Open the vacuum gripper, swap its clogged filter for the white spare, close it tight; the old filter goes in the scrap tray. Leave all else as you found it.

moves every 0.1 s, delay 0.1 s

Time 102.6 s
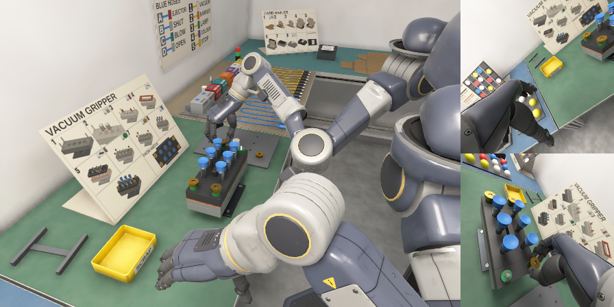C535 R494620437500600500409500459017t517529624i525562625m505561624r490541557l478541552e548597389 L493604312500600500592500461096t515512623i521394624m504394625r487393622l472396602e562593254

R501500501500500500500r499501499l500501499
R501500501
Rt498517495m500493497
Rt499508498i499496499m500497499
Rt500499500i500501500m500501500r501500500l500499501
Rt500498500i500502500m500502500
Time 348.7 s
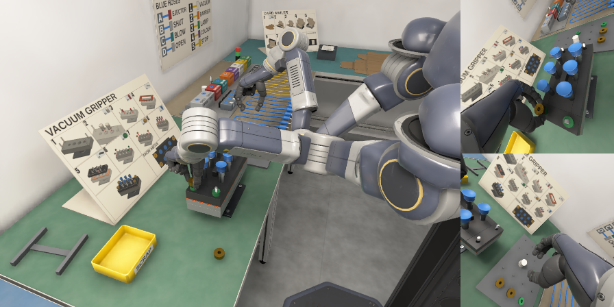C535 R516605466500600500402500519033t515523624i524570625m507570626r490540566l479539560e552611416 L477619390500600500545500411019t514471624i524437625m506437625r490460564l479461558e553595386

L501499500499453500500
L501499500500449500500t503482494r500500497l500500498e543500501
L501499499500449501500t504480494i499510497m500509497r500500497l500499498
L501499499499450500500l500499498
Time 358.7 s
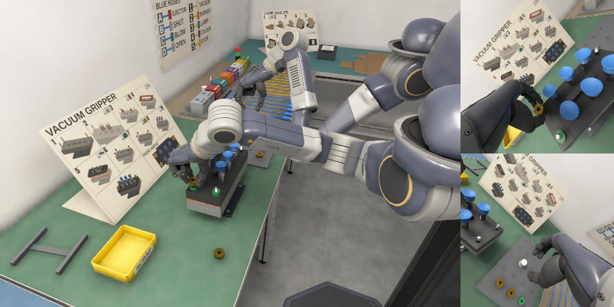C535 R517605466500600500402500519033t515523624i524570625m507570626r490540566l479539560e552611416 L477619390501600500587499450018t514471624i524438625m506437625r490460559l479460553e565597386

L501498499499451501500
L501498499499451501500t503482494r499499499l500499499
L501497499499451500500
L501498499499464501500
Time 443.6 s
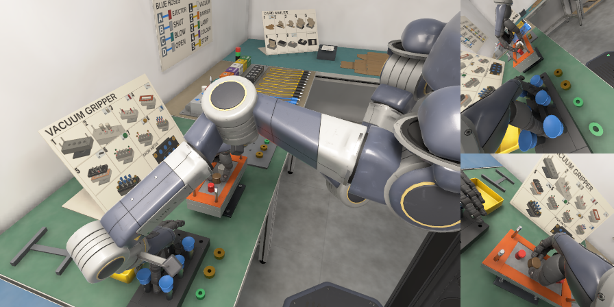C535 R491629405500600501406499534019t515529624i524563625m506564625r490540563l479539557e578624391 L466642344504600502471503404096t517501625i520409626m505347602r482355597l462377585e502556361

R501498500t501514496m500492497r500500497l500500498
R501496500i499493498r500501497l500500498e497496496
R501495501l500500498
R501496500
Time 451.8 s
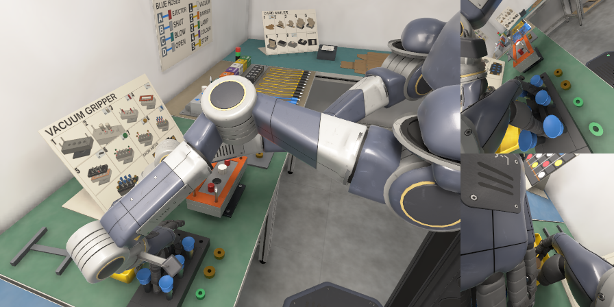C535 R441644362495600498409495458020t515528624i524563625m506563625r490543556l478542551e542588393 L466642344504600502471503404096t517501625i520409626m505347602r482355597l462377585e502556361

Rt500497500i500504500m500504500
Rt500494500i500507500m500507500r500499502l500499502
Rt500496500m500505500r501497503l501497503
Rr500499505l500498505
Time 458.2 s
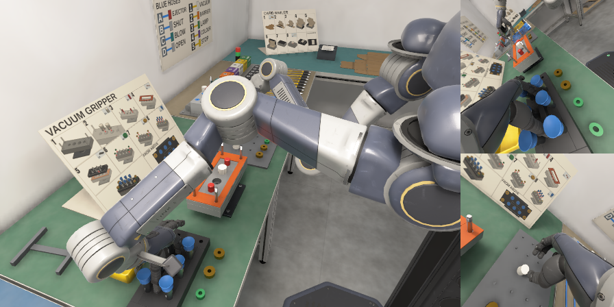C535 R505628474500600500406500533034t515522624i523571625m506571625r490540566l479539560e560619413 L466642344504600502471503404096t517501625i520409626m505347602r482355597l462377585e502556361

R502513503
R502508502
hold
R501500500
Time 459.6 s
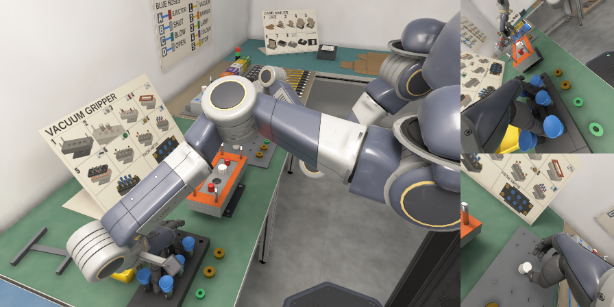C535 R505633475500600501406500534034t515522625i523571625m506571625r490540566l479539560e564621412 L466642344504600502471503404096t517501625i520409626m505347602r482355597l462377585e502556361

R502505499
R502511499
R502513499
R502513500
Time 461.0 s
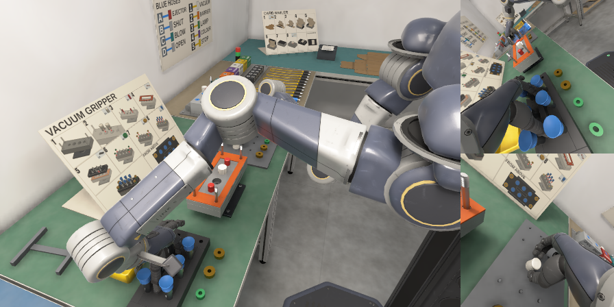C535 R505643474500600501406500534034t515522624i523571625m506571625r490540566l479539560e569624410 L466642344504600502471503404096t517501625i520409626m505347602r482355597l462377585e502556361

Rt500505500i500495500m500495500
Rt500505500i500495500m500495500
Rt500505500i500495500m500495500
Rt499500500i500495500m501500500
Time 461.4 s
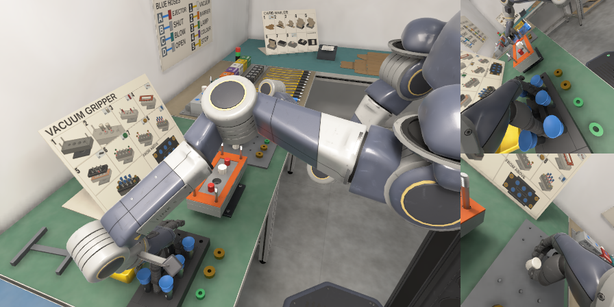C535 R505643474500600501406500534023t515528625i523565625m506566625r490540566l479539560e569624410 L466642344504600502471503404096t517501625i520409626m505347602r482355597l462377585e502556361

Ri500495500
Rt500507498i500498499m500496498
Rt502516496i499496498m499493498r500501498l500500498
Rt502518495i499495498m499492498r500500497l501500497
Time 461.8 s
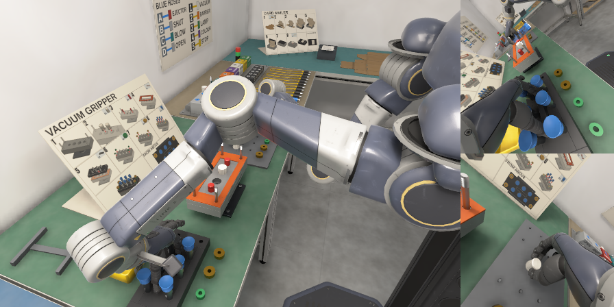C535 R505643474500600501406500534021t514528625i524561626m507565625r490540566l479539560e569624410 L466642344504600502471503404096t517501625i520409626m505347602r482355597l462377585e502556361

Rr500500497
Rt501515496i499493498m500492497r500500497l501501497
Rm500491497r500500497
R501499500m500491496r500500497l500500498
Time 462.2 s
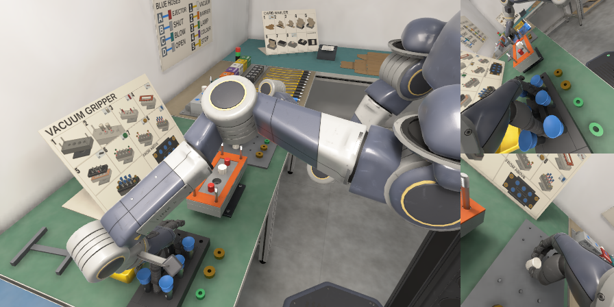C535 R505643474500600501406500534018t515530624i524562625m506565626r490540562l479539556e569624410 L466642344504600502471503404096t517501625i520409626m505347602r482355597l462377585e502556361

R501494500t502516495r500500497l500500498
R501489500l500500498
R501487500t501517495r500501497l500501498
R501486499i499492498m500491497l500501498
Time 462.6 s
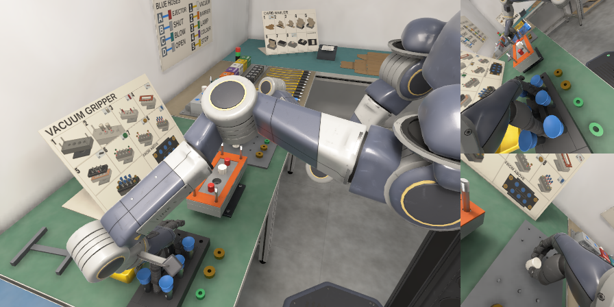C535 R505641474500600501406500534018t516530624i524562625m506564625r490540559l479540553e568624411 L466642344504600502471503404096t517501625i520409626m505347602r482355597l462377585e502556361

R501481497i499492497
R499475495t501518494r500501499l500501499
R498472493i498492497m499490496
R498471493r499501499
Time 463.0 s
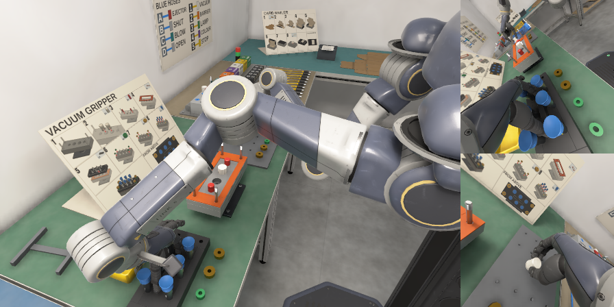C535 R505633473500600501406500534018t515530624i524561625m507565626r490541557l479541551e564621411 L466642344504600502471503404096t517501625i520409626m505347602r482355597l462377585e502556361

R498471493
R499472493
R499472493e483485500
R498472492
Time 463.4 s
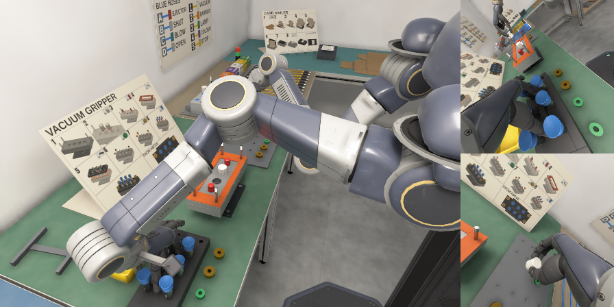C535 R504620470500600501406500534018t515530624i523561625m506564625r490542556l478541551e558616412 L466642344504600502471503404096t517501625i520409626m505347602r482355597l462377585e502556361

R497478484
R498485477
R498488473
R498488473
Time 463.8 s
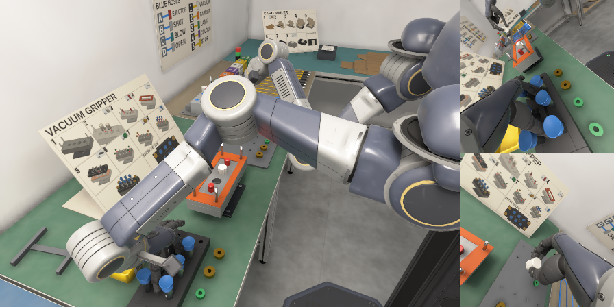C535 R502611463500600501406500534018t515530624i523561625m506564625r490542556l478541551e554612409 L466642344504600502471503404096t517501625i520409626m505347602r482355597l462377585e502556361

R498488473
R498489473t501519494m500489496r500501500
R496494471
R495499470499500500500e506501483
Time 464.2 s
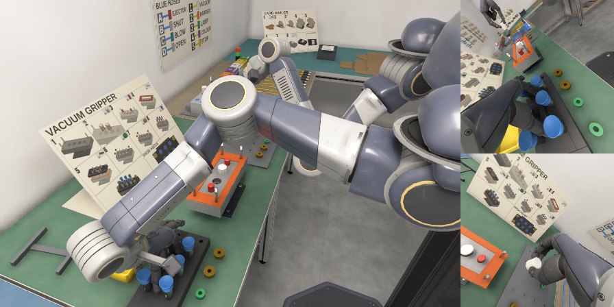C535 R501606451500600501406500534018t515530624i523561625m506564625r490542556l478541551e555612404 L466642344504600502471503404096t517501625i520409626m505347602r482355597l462377585e502556361

R496501469
R495501469
R495500469
R494500468
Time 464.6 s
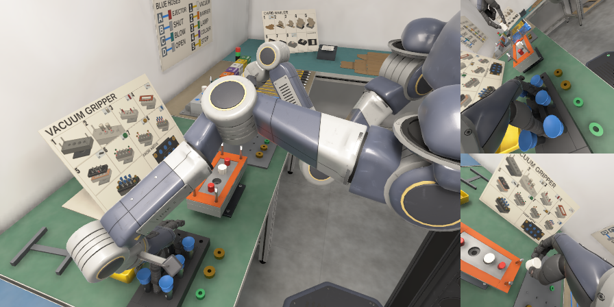C535 R498606437500600500406500534018t515530624i523561625m506564626r490543556l478541551e558613397 L466642344504600502471503404096t517501625i520409626m505347602r482355597l462377585e502556361

R494501469
R494501469
R495501470
R495501471
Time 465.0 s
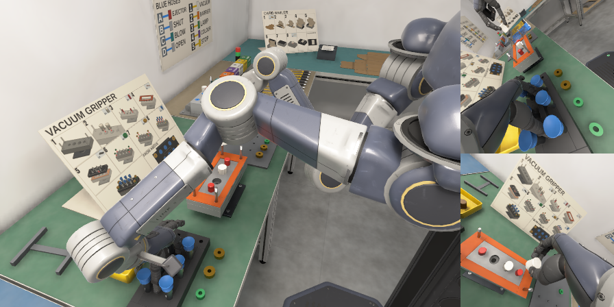C535 R495606423500600500406500534018t515530624i523561625m506564626r490543556l478541551e562614392 L466642344504600502471503404096t517501625i520409626m505347602r482355597l462377585e502556361

R496504477
R497508482e508503493
R497511485
R497511486
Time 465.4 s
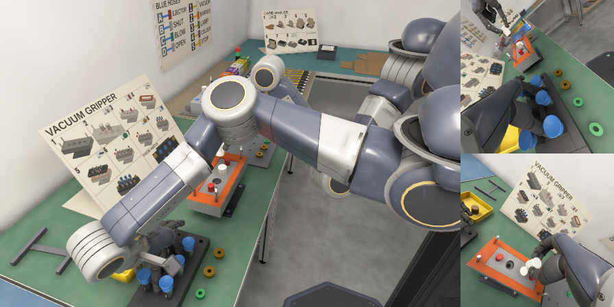C535 R493608412500600500406500534018t515530624i523561625m506564626r490543556l478541551e565615388 L466642344504600502471503404096t517501625i520409626m505347602r482355597l462377585e502556361

R497511486
R497510487
R499510492
R501511498
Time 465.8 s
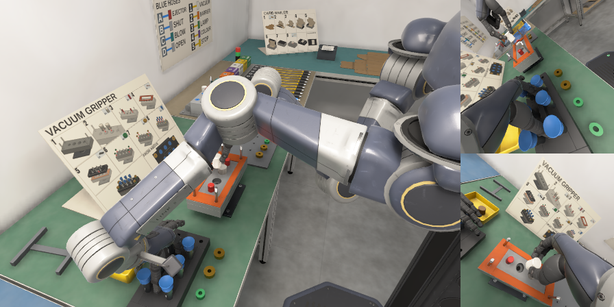C535 R491614406500600500406500534018t515530624i523561625m506564626r490543556l478541551e569617387 L466642344504600502471503404096t517501625i520409626m505347602r482355597l462377585e502556361

R501512501
R501512501i499491497m500488495
R502512500
R502511500
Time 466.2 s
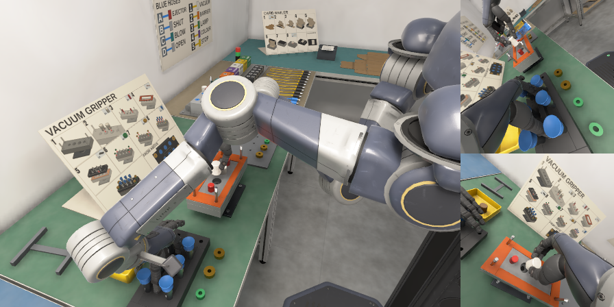C535 R490619405500600500406500534018t515530624i524561625m506564626r490543556l478541551e572620388 L466642344504600502471503404096t517501625i520409626m505347602r482355597l462377585e502556361

R501506501
hold
hold
hold
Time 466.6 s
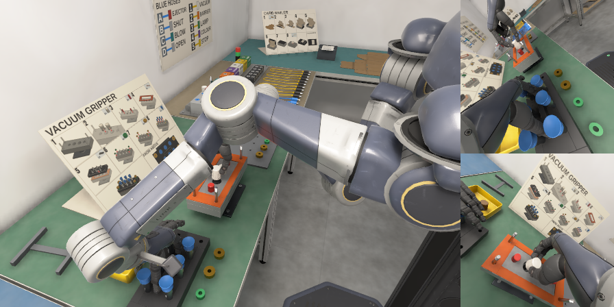C535 R491622405500600500406500534018t515530624i524561625m507564625r490543556l478541551e574621389 L466642344504600502471503404096t517501625i520409626m505347602r482355597l462377585e502556361

hold
R502502500
R502504500
R502505501
R501505501
R501504500
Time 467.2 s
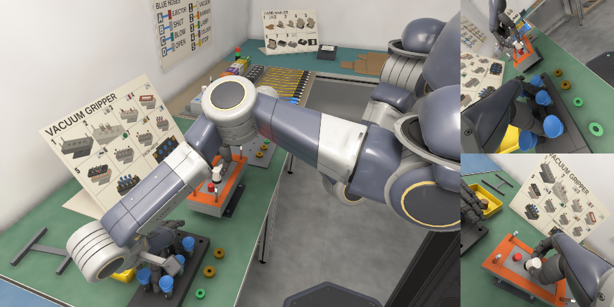C535 R491624405500600500406500534018t515530624i524561625m507564625r490543556l478541551e575622390 L466642344504600502471503404096t517501625i520409626m505347602r482355597l462377585e502556361

R502504500
R502504500
R501504500
R501505501
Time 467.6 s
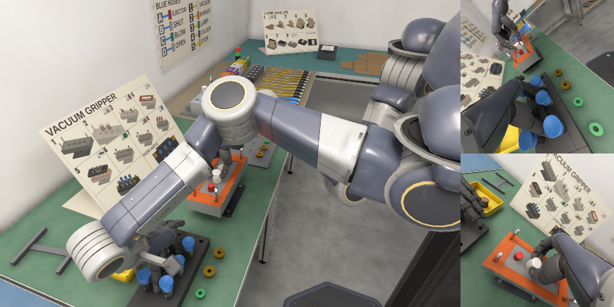C535 R491626405500600500406500534017t515530624i524561625m507564625r490543556l478541551e576623391 L466642344504600502471503404096t517501625i520409626m505347602r482355597l462377585e502556361

R501504501
hold
hold
hold
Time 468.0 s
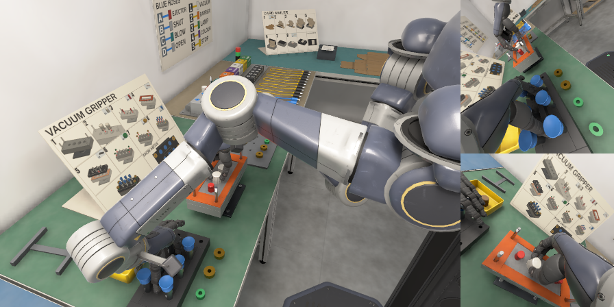C535 R491628405500600500406500534017t515530624i524561625m507564625r490543556l478541551e577623391 L466642344504600502471503404096t517501625i520409626m505347602r482355597l462377585e502556361

hold
hold
R502500501
hold
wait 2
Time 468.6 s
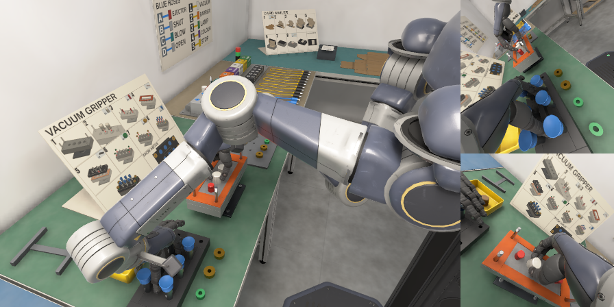C535 R491628405500600500406500534017t516530624i524561625m507564625r490543556l478541551e577624391 L466642344504600502471503404096t517501625i520409626m505347602r482355597l462377585e502556361

R501500501
R501501501
R502502501
R502502501
R502502501
R501502501
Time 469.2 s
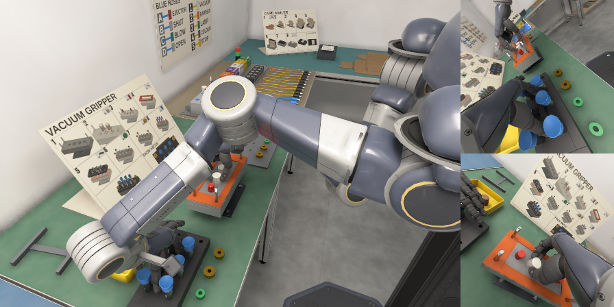C535 R491628405500600500406500534017t516530624i524561625m507564625r490543556l478541551e577624391 L466642344504600502471503404096t517500625i520409626m505347602r482355597l462377585e502556361

hold
R502501502
hold
hold
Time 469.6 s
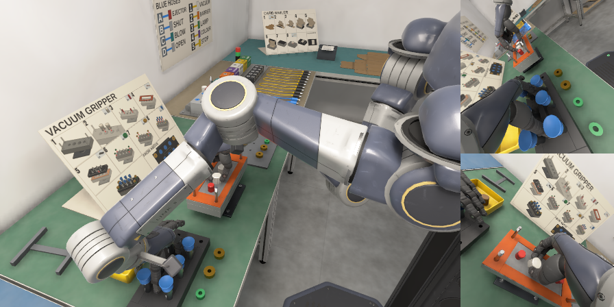C535 R491629405500600500406500534017t516530624i524561625m507564625r490543556l478541551e578624392 L466642344504600502471503404096t517500625i520409626m505347602r482355597l462377585e502556361

Rt501515496i498494498m499491496
R502500502t500505499i499498500m500497499
Rt500499500i500501500m500501500
Rt500498500i500502500m500502500
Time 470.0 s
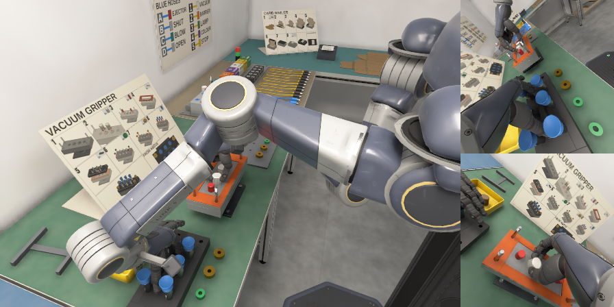C535 R491629405500600500406500534019t516530625i524562625m507564625r490543556l478541551e578624392 L466642344504600502471503404096t517500625i520409626m505347602r482355597l462377585e502556361

Rt499497500i500503500m500503500
Rt499496500i500504500m500504500
R501499500t499494500i500508500m500505500r500499502l500500503
Rt499496500r500498506l500499503
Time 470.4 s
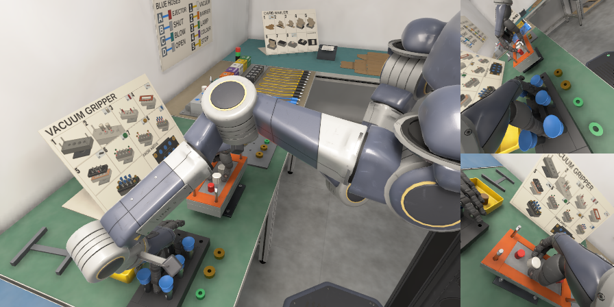C535 R491629406500600500406500534026t516526625i524565625m507568625r490543556l478541551e578624392 L466642344504600502471503404096t517501625i520409626m505347602r482355597l462377585e502556361

Ri500504500m499502500r500498506l501498506
Rr500500502
Rr500500502l500500503
R501500499r500499503l500500502
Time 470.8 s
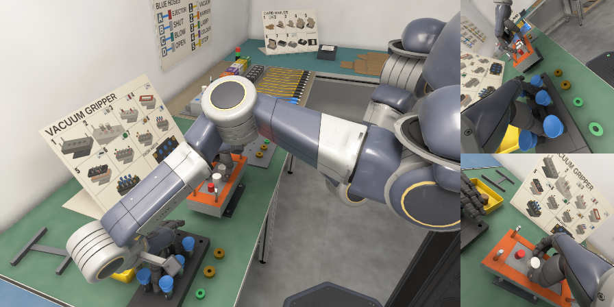C535 R491629406500600500406500534035t515522625i524572625m506572625r490541562l479539557e578624392 L466642344504600502471503404096t517501625i520409626m505347602r482355597l462377585e502556361

hold
Rr500500502
Rl500500501
Rr500500501
R501496501r500500501
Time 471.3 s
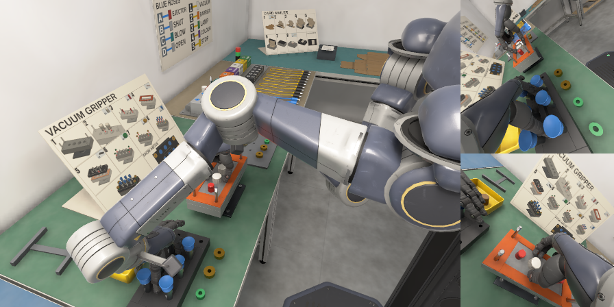C535 R491629405500600500406500534035t515522625i524572625m506572625r490540565l479539559e578624392 L466642344504600502471503404096t517501625i520409626m505347602r482355597l462377585e502556361

R501490501
R501486500
R501485500
R501484501e491492493
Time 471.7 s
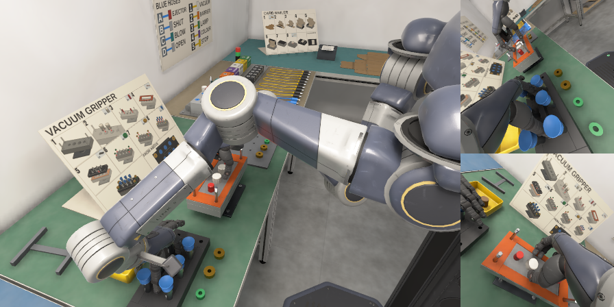C535 R491625405500600500406500534035t515522625i524572625m506572625r490540566l478539560e576623391 L466642344504600502471503404096t517501625i520409626m505347602r482355597l462377585e502556361

R501481503500499500500
R501480504500498500500
R501479505500498500500
R501479505500498500500
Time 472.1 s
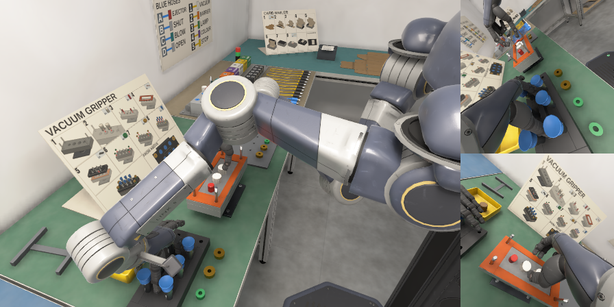C535 R491618406500600500405500532035t515522625i524572625m506572625r490540566l478539560e571619388 L466642344504600502471503404096t517501625i520409626m505347602r482355597l462377585e502556361

R501479505500498500500
R502483503
R502492502500499500500
R501498501
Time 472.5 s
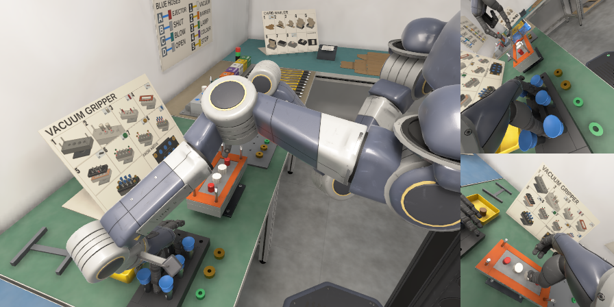C535 R491609408500600500405500530035t515522625i524572625m506572625r490540566l478539560e565615387 L466642344504600502471503404096t517501625i520409626m505347602r482355597l462377585e502556361

hold
hold
R501496514500495500500 L501494501
R500492529500490500500 L501490501
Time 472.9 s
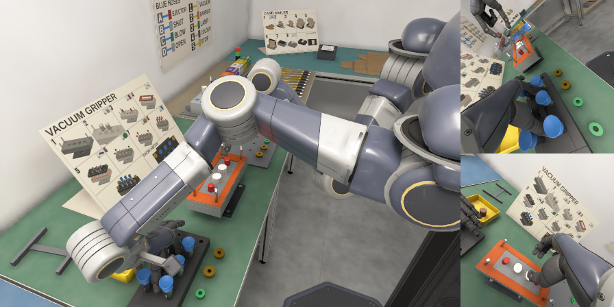C535 R491609409500600500404500528035t515522625i524572625m506572625r490540566l478539560e565614387 L466642344504600502471503404096t517500625i520409626m505347602r482355597l462377585e502556361

R500491535500488501500 L501488501
R500490535500488501500 L502487501
R501490534500488500500e479487515 L502482500
R500490532500488500500 L501477500
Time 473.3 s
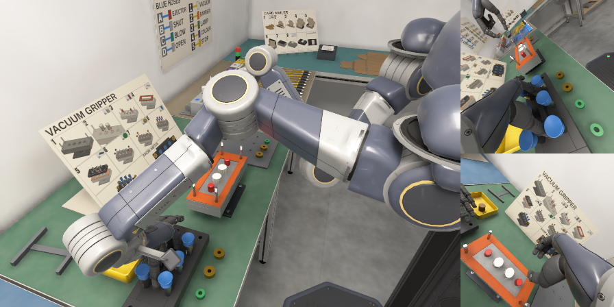C535 R490605424500600500401500510035t515522625i524572625m506572625r490540566l478539560e558611394 L466637344504600502471503404096t517500625i520409626m505347602r482355597l462377585e503554362

R498495530500489500500 L501475501
R495500529500490500500 L502475501e503486501
R494502529500490500500 L502475500
R494502529500490501500 L502475501
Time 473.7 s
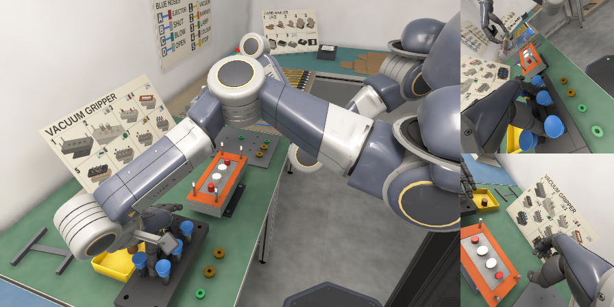C535 R488604437501600500400501493035t515522625i524572625m506572625r490540566l478539560e550606402 L466627344504600502471503404096t517500625i520409626m505347602r482355597l462377585e505548363

R494502528500490501500 L502477502
R493501528500490501500 L502479503
R493501527500490500500 L502479504e504488501
R494502527500490500500 L503479505
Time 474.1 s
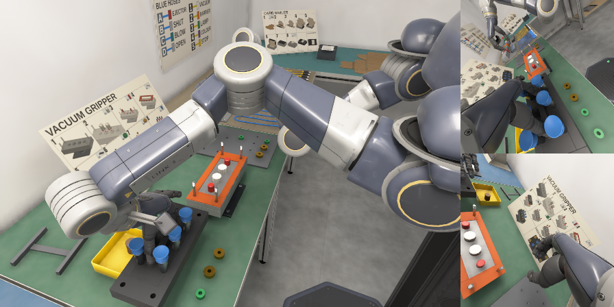C535 R484604450500600500403500477035t515522625i524572625m506572625r490540566l478539560e545602412 L466618345504600502471503404096t517500625i520409626m505347602r482355597l462377585e507543364

R494502527500490501500 L503479505
R494501526500490501500 L503480506
R497500516 L506483512t506490501e509489506
L509485520t509490501
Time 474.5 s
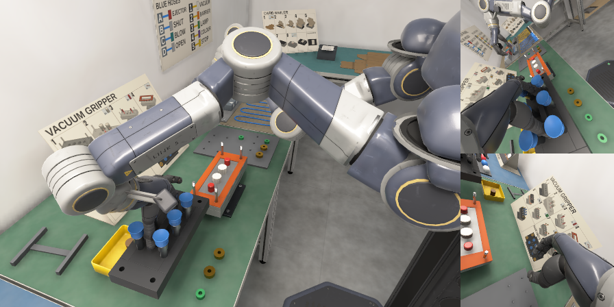C535 R481605461500600500407500463035t515522625i524572625m506572625r490540566l478539560e542597423 L467610348504600502471503404096t517501625i520409626m505347602r482355597l462377585e509538366

L510486524t508490502
L510487522t503491502
L506492513t501491502
Lt497491502
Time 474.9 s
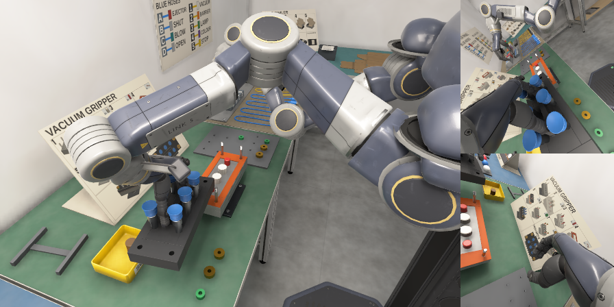C535 R481605461500600500407500463035t515522625i524572625m506572625r490540566l478539560e542596424 L471605357504600502471503404096t525500626i520409626m505347602r482355597l462377585e516534371

L501498500
hold
hold
L502498501
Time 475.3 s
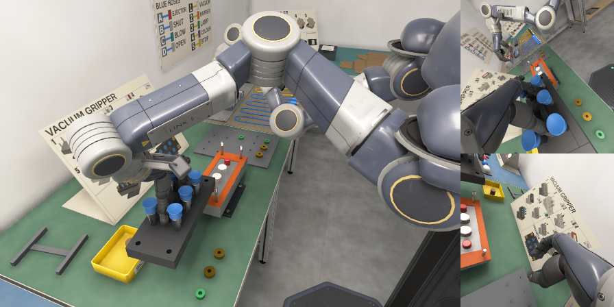C535 R481606461500600500407500463035t515522625i524572625m506572625r490540566l478539560e542596424 L471605357504600502471503404096t522501626i520409626m505347602r482355597l462377585e517534372

L502498502
L502498503e501498499
L503498505
L504497507500501500500
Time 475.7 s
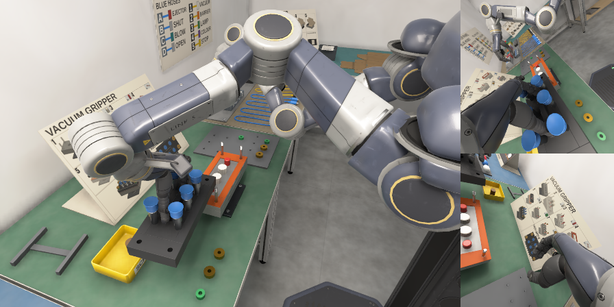C535 R481606461500600500407500463035t515522625i524572625m506572625r490540566l478539560e542596424 L471605359504600502471503404096t521501626i520409626m505347602r482355597l462377585e517533372

L505497508
L506497510
L506497512
L506497514500501500500
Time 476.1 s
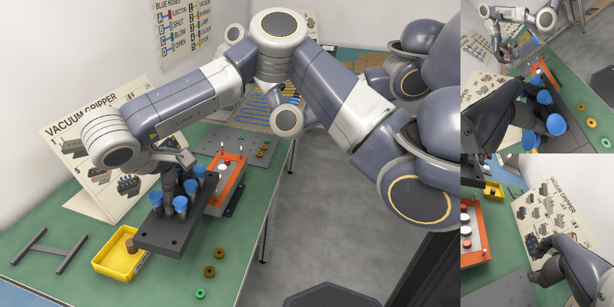C535 R481605461500600500407500463035t515522625i524572625m506572625r490540566l478539560e541596424 L473605363504600502470503405096t521501626i520409626m505347602r482355597l462377585e520533374

L507497515e508504509
L507497515500501501500e509508512
L508497516e510510512
L508497517500501500500
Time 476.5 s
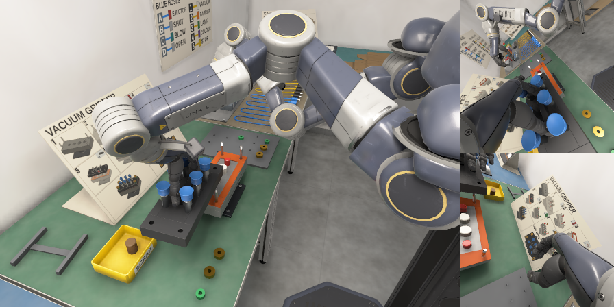C535 R481605461500600500407500463035t515522625i524572625m506572625r490540566l478539560e542596424 L475604370503600502469503405096t521501626i520409626m505347602r482355597l462377585e524534378

L508497518e510509510
L508497519500501500500e511512511
L509498519500502500500
L509498519e511507508
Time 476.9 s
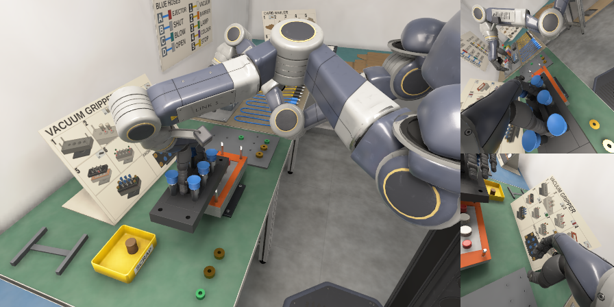C535 R481606461500600500407500463035t515522625i524572625m506572625r490540566l478539560e542596424 L478604378504600502467503406096t521501626i520409626m505347602r482355597l462377585e530538383

L508497519501501501500
L509498519e511508508
L509499519500501500500
R501500500500499500500 L510502520500502499500t499494501i500501500e511510507
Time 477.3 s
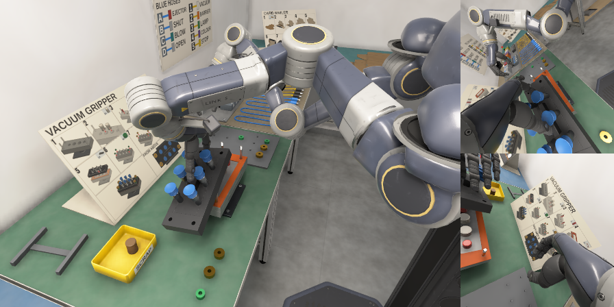C535 R481605461500600500407500463035t515522625i524572625m506572625r490540566l478539560e542596424 L481603387502600502466503406096t519498627i519418626m505347602r482355597l462377585e536541387

L511503520t498492501i500499500
L511503519500501500500t499493501
L510503519t503496500
L510504518501501500500t504495501i500503500
